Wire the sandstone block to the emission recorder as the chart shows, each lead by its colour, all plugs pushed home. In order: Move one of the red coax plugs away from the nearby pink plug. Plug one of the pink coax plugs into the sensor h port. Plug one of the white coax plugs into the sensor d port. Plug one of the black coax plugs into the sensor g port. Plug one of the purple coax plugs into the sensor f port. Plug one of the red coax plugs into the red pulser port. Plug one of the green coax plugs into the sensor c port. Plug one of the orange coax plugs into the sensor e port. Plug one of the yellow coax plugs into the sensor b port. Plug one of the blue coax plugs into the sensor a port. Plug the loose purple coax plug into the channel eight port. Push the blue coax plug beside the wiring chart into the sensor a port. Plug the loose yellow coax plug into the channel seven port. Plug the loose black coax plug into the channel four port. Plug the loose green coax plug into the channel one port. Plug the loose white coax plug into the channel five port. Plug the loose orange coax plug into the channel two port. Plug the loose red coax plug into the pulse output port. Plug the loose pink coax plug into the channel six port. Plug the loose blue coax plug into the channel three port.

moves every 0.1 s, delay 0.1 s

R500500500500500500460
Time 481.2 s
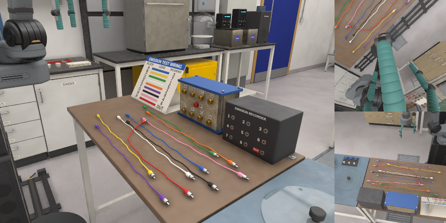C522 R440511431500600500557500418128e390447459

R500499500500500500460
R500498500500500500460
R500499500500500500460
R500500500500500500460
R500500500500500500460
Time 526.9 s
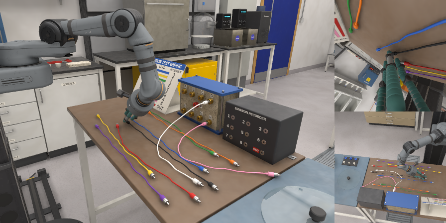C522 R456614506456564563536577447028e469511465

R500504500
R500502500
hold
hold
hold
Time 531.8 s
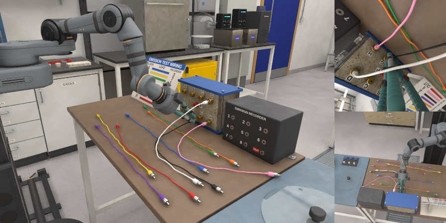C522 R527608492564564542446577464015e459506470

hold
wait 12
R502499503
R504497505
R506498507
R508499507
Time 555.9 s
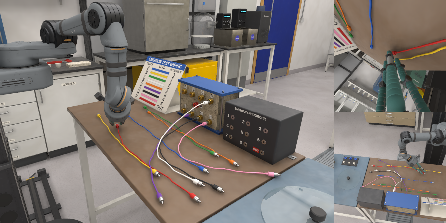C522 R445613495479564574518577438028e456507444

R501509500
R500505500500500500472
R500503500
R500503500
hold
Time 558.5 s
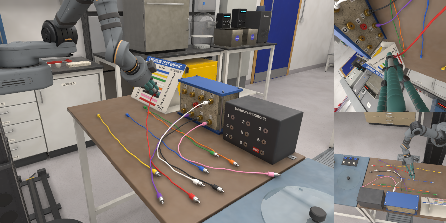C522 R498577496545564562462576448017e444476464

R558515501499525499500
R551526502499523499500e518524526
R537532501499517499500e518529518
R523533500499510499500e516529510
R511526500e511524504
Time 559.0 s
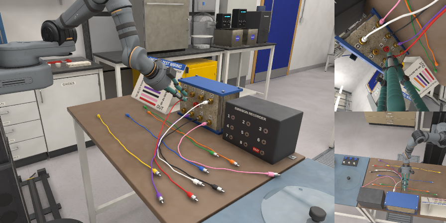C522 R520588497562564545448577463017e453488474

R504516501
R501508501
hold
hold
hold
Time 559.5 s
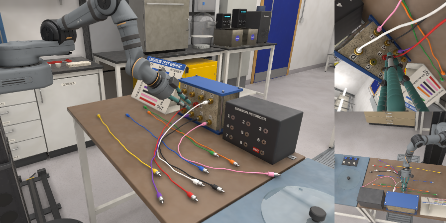C522 R522594498564564543447577463017e455492475

hold
hold
hold
hold
hold
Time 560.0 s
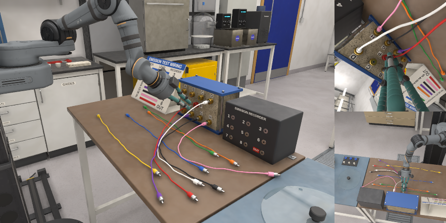C522 R522594498563564543447577463017e455492475

R502500502
R504499503
R505499504500501501500
R505499504
R506499505
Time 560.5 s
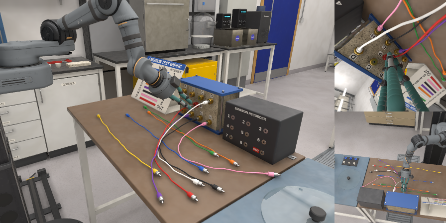C522 R524594499563565543446576464017e455492476

R507499505
R507499505
R509499506
R512499508501500499500
R513499509
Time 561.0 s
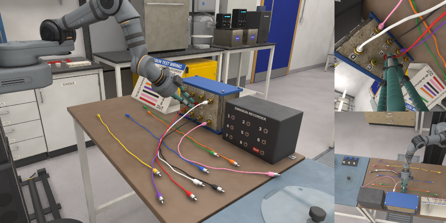C522 R526594501562566542445575463017e457492479

R511499508
R510499507
R506499504
R502499501
R501499500
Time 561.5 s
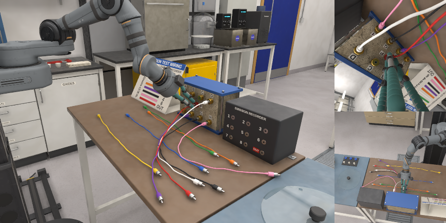C522 R527594501562566542445575464016e457492478

hold
hold
hold
hold
hold
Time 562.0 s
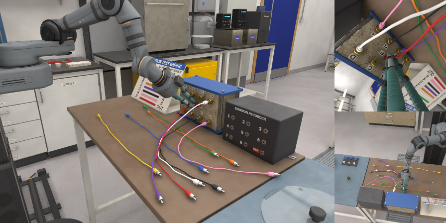C522 R527594501563565543446576464016e457493478

hold
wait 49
R501498500500500499515
R501497500500500499512
R498494499
R491492498
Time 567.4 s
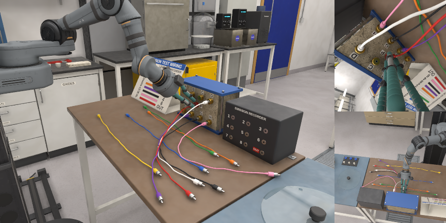C522 R527593501563564543447577464028e456492478

R482484500500497500500
R475478504500492500500
R471476513500485500500
R470479521501479501500
R471483528501475501500
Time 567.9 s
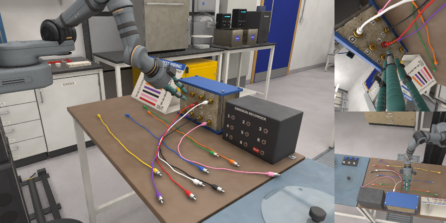C522 R514582506554564554455577454028e450481476

R472488531501474501500
R471496533501474500500
R471505534500473500500
R473512532500473501500
R475517530501474501500
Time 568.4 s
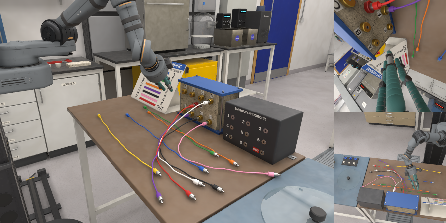C522 R499581523523565572480576438028e455481478

R476522528501474500500
R476526528501474500500
R477528527500475500500
R477529527500475500500
R478529526500475500500
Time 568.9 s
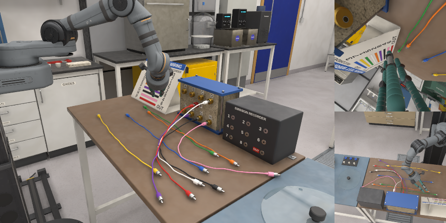C522 R485597539483564575514577437028e466497485

R479529524500476500500
R483525519500479500500
R487521515500483499500
R492515509500491499500
R496510505
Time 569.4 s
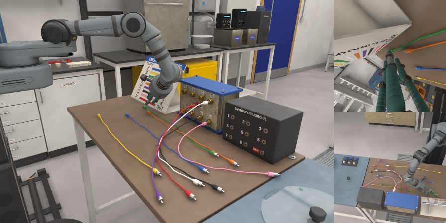C522 R477607547461564566532577444028e470513496

R499504502500500500500
R499501501
hold
hold
R499500502
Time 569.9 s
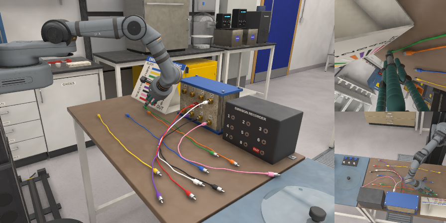C522 R477609547461564566532577444028e470514496

R497501505
R493502510500499499500
R490504513
R489506515
R491508512
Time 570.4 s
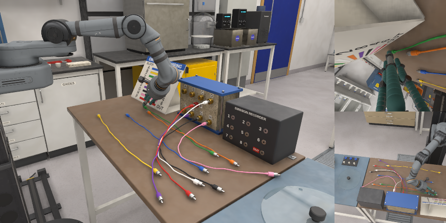C522 R472611553461564566533577445028e469514501

R495510507
R499512502
R500509500
R500506499500500500472
R501503500
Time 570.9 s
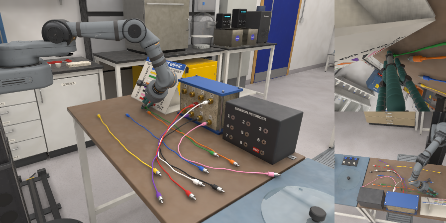C522 R472615554461564566533577445027e469518502

R500502500
R500502500
hold
hold
hold
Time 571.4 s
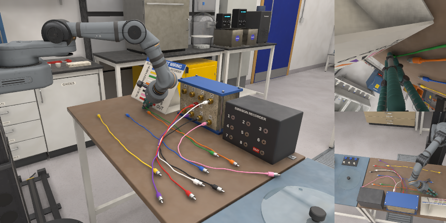C522 R472616554461564566533577445016e469518502

hold
hold
hold
hold
hold
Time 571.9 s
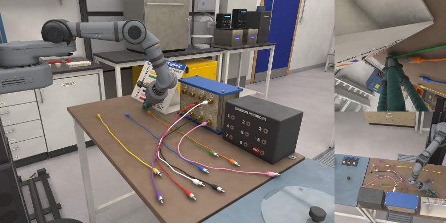C522 R472616554461564566533577445015e469518502

hold
hold
R502494497
R505487494500501500500
R512476487500506500500
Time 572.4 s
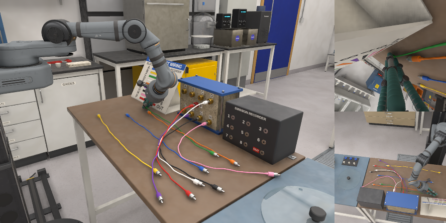C522 R473612553462564566532576444015e469516501

R518469480500512500500
R522465474501519500500
R524465471501524501500
R525466470501526501500
R525467470500526501500
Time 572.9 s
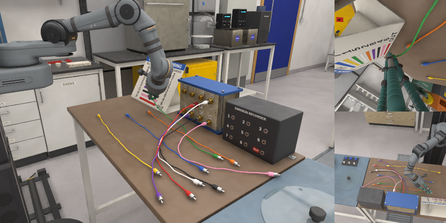C522 R485595540488564576510577437015e465496487

R526468470500526500500
R527469469500526500500
R528472467500526500500
R529476464500527500500
R529481463501527501500
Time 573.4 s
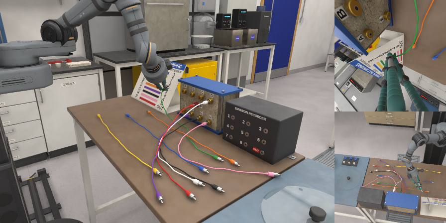C522 R500580522526564572479577439015e454480477

R530486462500526500500
R532492461500526500500
R533496462500527500500
R533500462500526500500
R532505465499522500500
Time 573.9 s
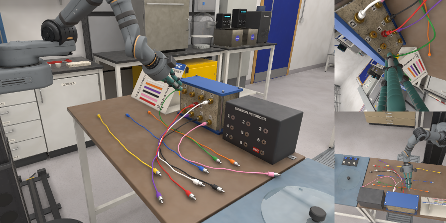C522 R517575501556564552452577458015e448477475

R528511473499515499500
R523517481499508499500
R515516490
R508512497
R503506501
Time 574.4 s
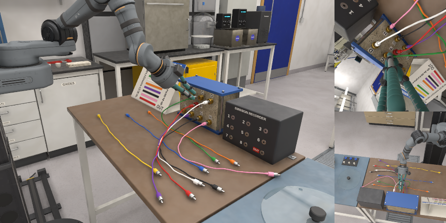C522 R527582492564564543447577465015e453484473

hold
hold
hold
hold
hold
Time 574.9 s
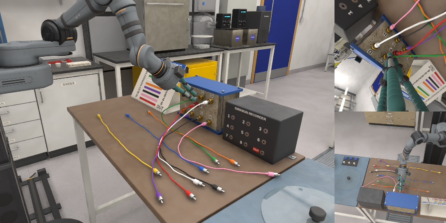C522 R527583493564564543447577464015e453485473

hold
hold
hold
hold
hold
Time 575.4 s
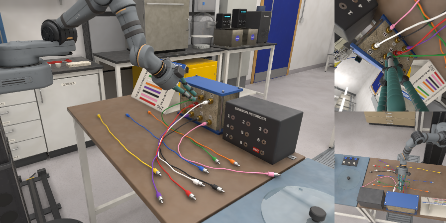C522 R527583493564564543447577464015e453485473

R503501501
R505502503500501501500
R506502504
R506501504
R507500505
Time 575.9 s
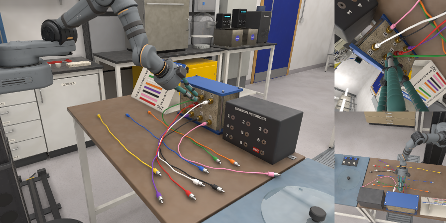C522 R529583494563564543446576464015e454485474

R509501506
R511501507500500499500
R513501508
R512501508
R509500506
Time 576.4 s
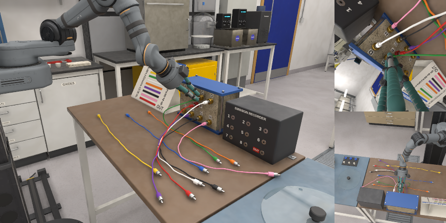C522 R531583495563566542445576464015e455486476

R505500503
R501500501
R501500500
hold
hold
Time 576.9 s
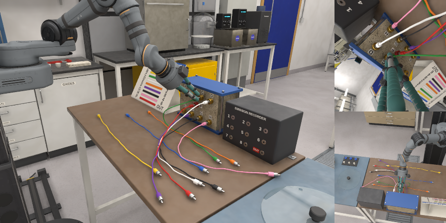C522 R531583495564564542446577464015e455486475

hold
hold
hold
hold
hold
hold
hold
hold
R501500500
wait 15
R500500500500500500514
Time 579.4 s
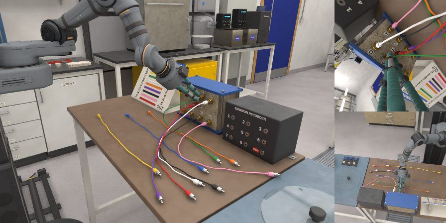C522 R531583495564564543447577464015e455486475

R499499499
R497497498
R492493497
R483487499500498500500
R476484502500494500500
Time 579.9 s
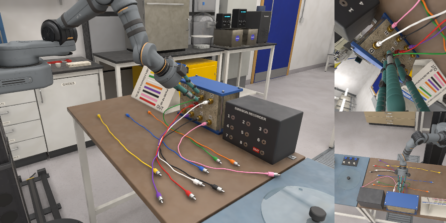C522 R527580494563564543447577464029e452482474

R471486510500486500500
R470490517500479500500
R470497522501475501500
R471504523501473501500
R471511523501472501500
